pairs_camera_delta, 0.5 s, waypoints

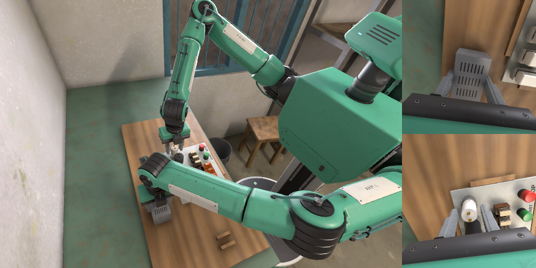R -110 62 838, -10 69 71, 91 -22 35, 45. L -142 239 686, -11 69 71, 91 -22 34, 58. Base. Camera 725, 11 -69 -71

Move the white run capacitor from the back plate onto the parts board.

R: position x=+0 y=-3 z=-3 rotation rx=+0.1 ry=+0.1 rz=+0.6 grip=-22 | L: position x=-1 y=-3 z=-3 rotation rx=-0.1 ry=+0.0 rz=+0.0 grip=+16 | base forward=+0 left=+0 turn_left=+0.0
